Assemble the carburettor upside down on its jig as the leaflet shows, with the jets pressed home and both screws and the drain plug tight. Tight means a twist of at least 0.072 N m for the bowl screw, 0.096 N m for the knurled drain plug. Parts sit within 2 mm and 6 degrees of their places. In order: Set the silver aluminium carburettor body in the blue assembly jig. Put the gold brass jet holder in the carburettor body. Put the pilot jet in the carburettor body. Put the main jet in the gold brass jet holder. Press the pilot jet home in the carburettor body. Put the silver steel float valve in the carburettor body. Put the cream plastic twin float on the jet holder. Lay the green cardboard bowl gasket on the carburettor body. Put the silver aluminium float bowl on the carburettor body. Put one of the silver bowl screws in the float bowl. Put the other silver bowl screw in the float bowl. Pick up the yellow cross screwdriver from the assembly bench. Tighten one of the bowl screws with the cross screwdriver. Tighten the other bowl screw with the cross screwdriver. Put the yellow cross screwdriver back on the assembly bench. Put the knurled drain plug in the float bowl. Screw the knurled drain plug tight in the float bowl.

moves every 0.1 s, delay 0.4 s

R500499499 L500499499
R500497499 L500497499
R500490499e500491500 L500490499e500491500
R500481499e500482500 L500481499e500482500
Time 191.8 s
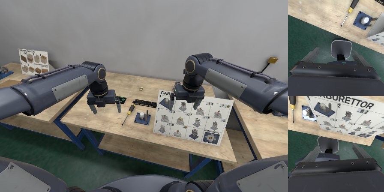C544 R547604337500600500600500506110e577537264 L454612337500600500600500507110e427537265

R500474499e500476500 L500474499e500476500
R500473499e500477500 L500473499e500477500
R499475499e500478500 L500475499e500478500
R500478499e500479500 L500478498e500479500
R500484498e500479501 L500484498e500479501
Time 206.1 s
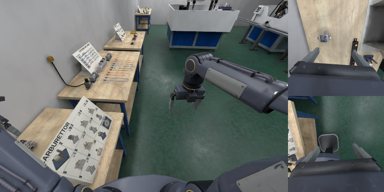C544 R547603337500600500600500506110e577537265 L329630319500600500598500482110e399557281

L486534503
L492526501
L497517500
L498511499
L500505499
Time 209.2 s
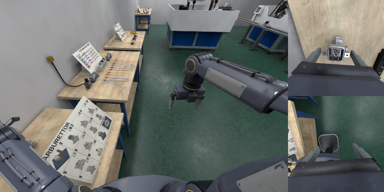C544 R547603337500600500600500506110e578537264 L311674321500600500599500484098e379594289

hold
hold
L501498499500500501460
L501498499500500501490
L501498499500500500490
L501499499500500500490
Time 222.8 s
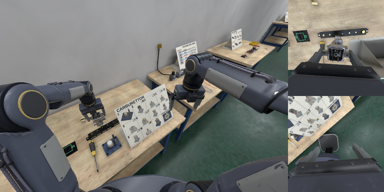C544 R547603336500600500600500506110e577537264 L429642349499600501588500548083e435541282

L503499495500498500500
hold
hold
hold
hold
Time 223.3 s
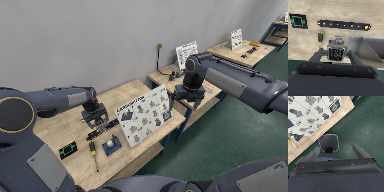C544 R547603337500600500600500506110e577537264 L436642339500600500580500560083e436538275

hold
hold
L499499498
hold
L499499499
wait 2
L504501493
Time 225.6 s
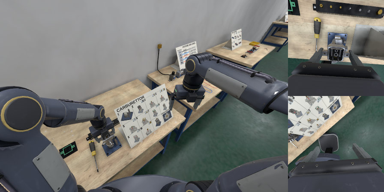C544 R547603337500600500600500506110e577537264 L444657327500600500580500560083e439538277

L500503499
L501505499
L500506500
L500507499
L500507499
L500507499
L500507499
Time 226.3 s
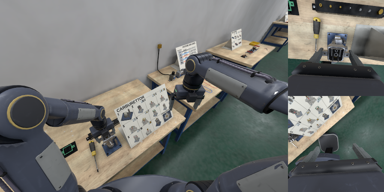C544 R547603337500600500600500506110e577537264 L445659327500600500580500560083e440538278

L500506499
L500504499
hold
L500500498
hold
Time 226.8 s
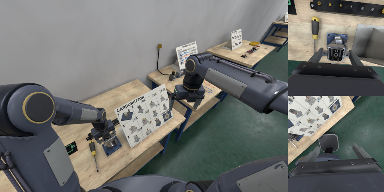C544 R547603337500600500600500506110e577537264 L445663327500600500580500560083e441540282

hold
L500499499
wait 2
L500500499
L499502499
L499503499
L500503499
hold
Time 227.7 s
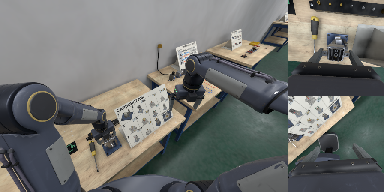C544 R547603336500600500600500506110e577537264 L445664327500600500580500560083e441540283

hold
hold
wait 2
L500504499
L500505499
L500506499
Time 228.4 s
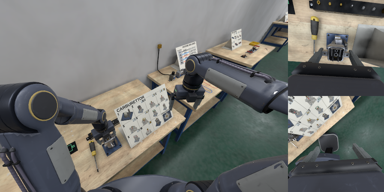C544 R547603337500600500600500506110e577537265 L444665327500600500580500560083e441541284

L500507499
hold
hold
hold
L500505499
L500503499
L500501499
L500499499
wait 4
L500499499500500500514
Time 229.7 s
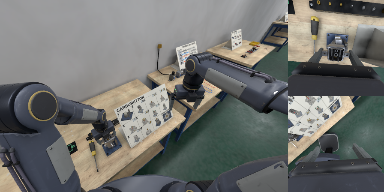C544 R547603337500600500600500506110e577537265 L444664327500600500580500560083e441541284

L500499499500500500513
hold
hold
L500500499
hold
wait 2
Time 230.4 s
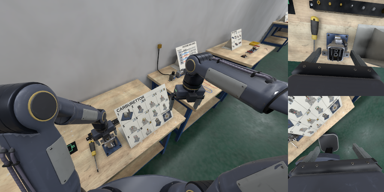C544 R547603337500600500600500506110e577537264 L444664327500600500580500560096e441540283

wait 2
L499490500
L498481501
L495477504
L492480508
L490484513
L489487514
L492491509
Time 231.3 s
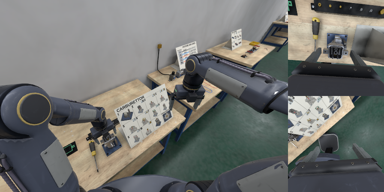C544 R547603337500600500600500506110e577537264 L444660327500600500580500560096e440539280

hold
hold
hold
hold
L491501502500500500460
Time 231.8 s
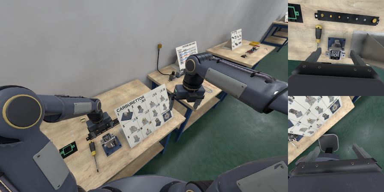C544 R547603337500600500600500506110e577537264 L440653333500600500580500560096e437538278

L480503506500500500460
L468506511500500500460
L462507514
L457508515
L458509515500500500460
L463515513501500500460
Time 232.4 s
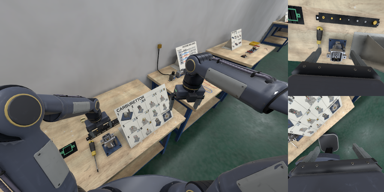C544 R547603337500600500600500506110e577537264 L436654334500600500580500560096e436539279

L468523512501500500466
L475532509
L483537507
L491534504
L494527502
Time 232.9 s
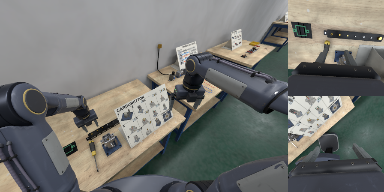C544 R547603337500600500600500506110e577537264 L416659342501600500580500560049e430545288

L496517501
L498510500
hold
L500501499
hold
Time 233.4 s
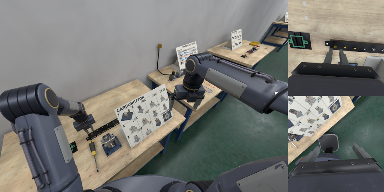C544 R547603336500600500600500506110e577537264 L408676345501600500580500560022e425555300

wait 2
L500504499
L500509498
L500512498
L500511498
L500510500
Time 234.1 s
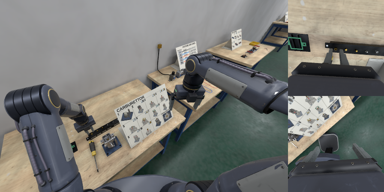C544 R547603336500600500600500506110e577537264 L407679346500600500580500560022e424557302

L500509500
L500506499
hold
L501500499
hold
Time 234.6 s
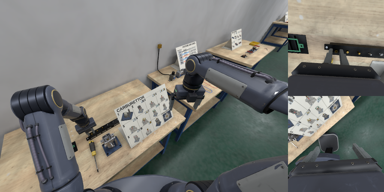C544 R547603336500600500600500506110e577537264 L407684345500600500580500560022e423560305

hold
L500499499
hold
hold
L500499499500500500478
hold
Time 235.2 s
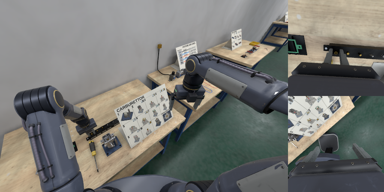C544 R547603336500600500600500506110e577537264 L407686345500600500580500560022e423561306

hold
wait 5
L500497499
L500494499
L500491499
L500490499
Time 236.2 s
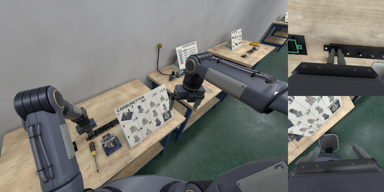C544 R547603336500600500600500506110e577537264 L407686345500600500580500560009e423561306

L500489499
L500488499
L500489499
L501492499
L501495499
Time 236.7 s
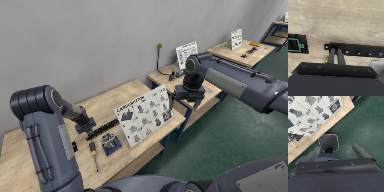C544 R547603336500600500600500506110e577537264 L407682345500600500580500560009e423559304

L500497499
L499498499
hold
hold
hold
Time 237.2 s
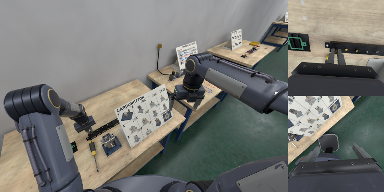C544 R547603336500600500600500506110e577537264 L407678345500600500580500560009e424557302

L501489499
L502478498
L508466496
L516461493
L524462489
L529466485
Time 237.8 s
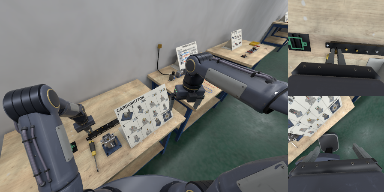C544 R547603336500600500600500506110e577537264 L407677345500600500580500560009e424556301

L532469483
L533473484e515483474
L537479484
L540485485
L535492488
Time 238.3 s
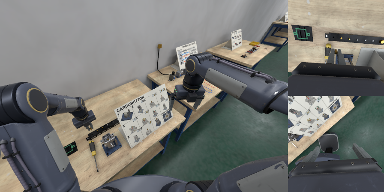C544 R547603336500600500600500506110e577537264 L416659341500600501580499560009e429545287

L527497492
L518499495500500500500
L512500496
L506499498
hold
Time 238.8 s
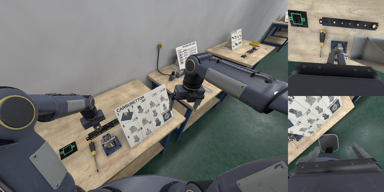C544 R547603337500600500600500506110e577537265 L434650334500600500580500560009e436538276

hold
hold
hold
L503502494
L507504490
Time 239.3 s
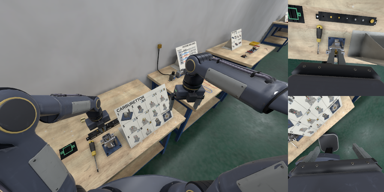C544 R547603337500600500600500506110e577537264 L440649333500600500580500560009e437538275

L509504488
L508504488
L507507489
L506508491
L504506495
hold
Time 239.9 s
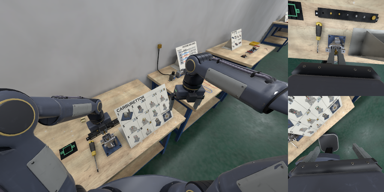C544 R547603337500600500600500506110e577537264 L442651330500600500580500560009e438537274

hold
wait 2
L500500498
L500501498
L500502498
L499502499
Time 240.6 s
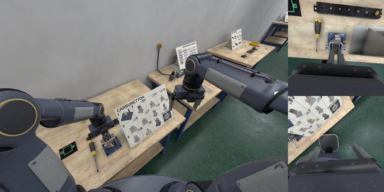C544 R547603337500600500600500506110e577537264 L444654327500600500580500560009e439537275

L499502499
L500502499
hold
hold
hold
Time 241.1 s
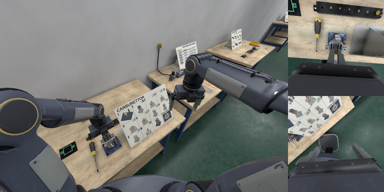C544 R547603337500600500600500506110e577537264 L444655327500600500580500560009e439537275

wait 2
L499501499
L499502499
L499503499
L500502499
L500503499
L500503499
hold
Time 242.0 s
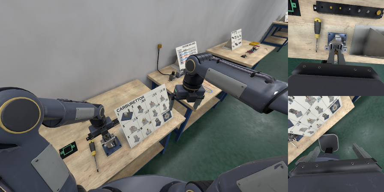C544 R547603337500600500600500506110e577537264 L444656327500600500580500560009e439538276

hold
hold
L499502499
L499503499
L499504499
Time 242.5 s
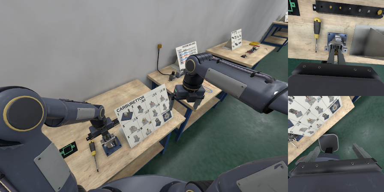C544 R547603337500600500600500506110e577537265 L444657327500600500580500560009e440538277

L500503499
L500504499
L500504499
hold
hold
hold
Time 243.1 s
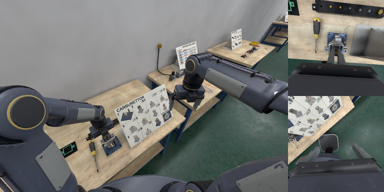C544 R547603337500600500600500506110e577537265 L444658327500600500580500560009e440538278

L499504499
L499506499
L500506499
L500506499
L500506499
L500507499
hold
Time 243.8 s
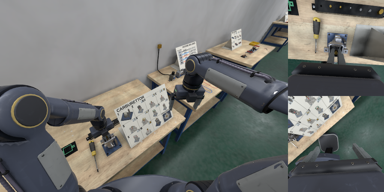C544 R547603337500600500600500506110e577537265 L444659327500600500580500560009e440539279

hold
hold
L500508499
L500509499
L500510499
hold
L499510499
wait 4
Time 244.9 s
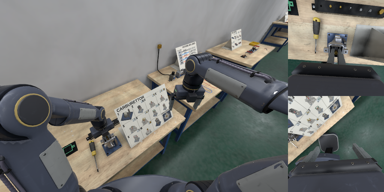C544 R547603337500600500600500506110e577537265 L444660328500600500580500560009e440539280

L500508499
L500505499
L500503499
L500501499
L500500499
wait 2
L500500499500500500515
L500500499500500500509
hold
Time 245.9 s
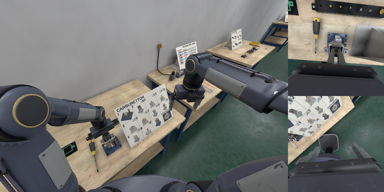C544 R547603337500600500600500506110e577537265 L444659327500600500580500560009e440539279

hold
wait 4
L498489501
L496479504
L492477510
L489485515
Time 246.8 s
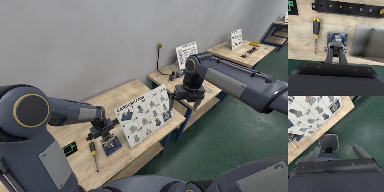C544 R547603337500600500600500506110e577537264 L444659327500600500580500560018e440539279

L492492512
hold
L500499499
hold
hold
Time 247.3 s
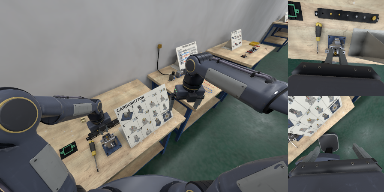C544 R547603337500600500600500506110e577537265 L441651332500600500580500560018e438538276

hold
L494502508
L488504517
L481506526
L477508531
L475510534
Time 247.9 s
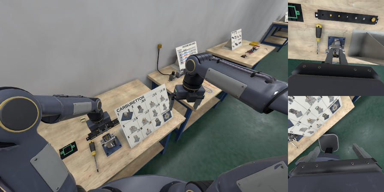C544 R547603337500600500600500506110e577537264 L441651332500600500580500560018e438538276

L476513533
L478521530
L482530523
L488537516
L493541509
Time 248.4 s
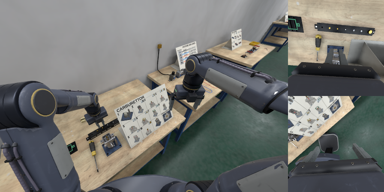C544 R547603337500600500600500506110e577537264 L431655346500600500580500560018e437543288

L496536504
L497529502
L498517501
L499510500
hold
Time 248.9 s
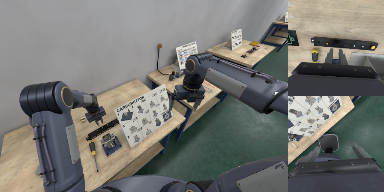C544 R547603336500600500600500506110e577537264 L423671357500600499580500560018e435555304

L500501499
hold
hold
hold
L500504500
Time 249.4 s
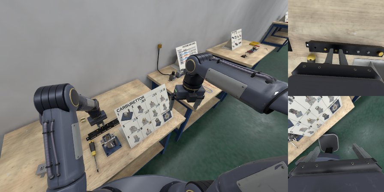C544 R547603336500600500600500506110e577537264 L422680358500600500580500560018e434561309

L500510500
L500513500
L500512500
L501507499
hold
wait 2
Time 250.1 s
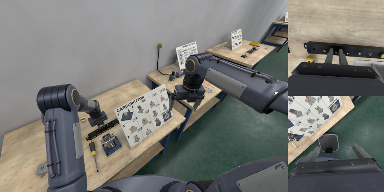C544 R547603336500600500600500506110e577537264 L422684358500600500580500560018e434563311

hold
L500500500500500500482
hold
L500499499
hold
L500499499
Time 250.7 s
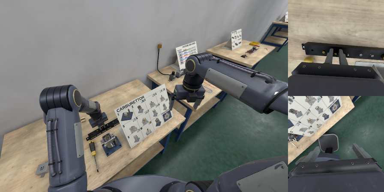C544 R547603336500600500600500506110e577537264 L422686358500600500580500560018e434564312

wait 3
L500497499
L500495499
L500492499
L500491499
L500489499
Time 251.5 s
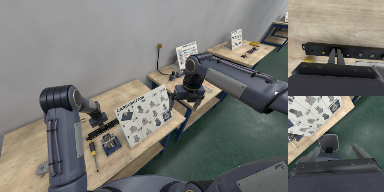C544 R547603336500600500600500506110e577537264 L422686358500600500580500560005e433564312

L499490499
L499492499
L500494499
L500495499
L500497499
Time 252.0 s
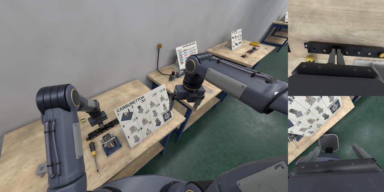C544 R547603336500600500600500506110e577537264 L422682358500600500580500560005e434562310

L500498499
hold
hold
hold
L500489499
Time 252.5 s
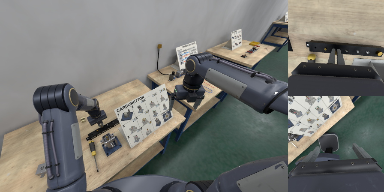C544 R547603336500600500600500506110e577537264 L422679358500600500580500560005e434561309

L501477498
L503464495
L507458489
L512457482
L517462476
L519465472
L521469469
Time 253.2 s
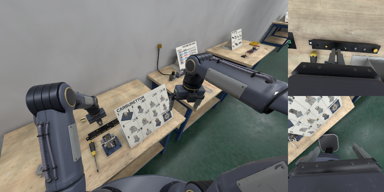C544 R547603336500600500600500506110e577537264 L423671357500600500580500560005e434556304

L523476465
L525485463
L522494467
L517501474
L511503482
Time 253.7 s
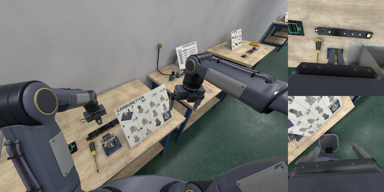C544 R547603336500600500600500506110e577537264 L431652346500600500580500560005e437542286

L507502490
L503500494
L501500497
hold
hold
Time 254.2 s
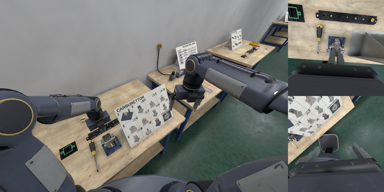C544 R547603337500600500600500506110e577537265 L441649332500600500580500560005e437537274

hold
L500503499
L501507498
L501509498
L500509498
L500509499
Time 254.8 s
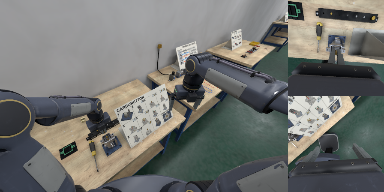C544 R547603337500600500600500506110e577537264 L442650330500600500580500560005e437537274

L500508499
L500505499
hold
hold
hold
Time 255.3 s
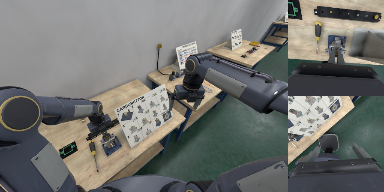C544 R547603337500600500600500506110e577537264 L442655330500600500580500560005e438538277

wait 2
L500500500
L500501500
hold
L500501499
L499501499
hold
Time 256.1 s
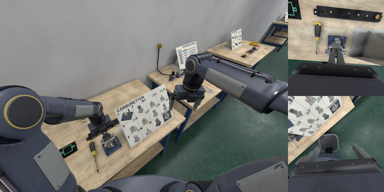C544 R547603337500600500600500506110e577537264 L442656330500600500580500560005e438538278

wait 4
L501501499
L501502499
L500502499
L500502499
L500502499
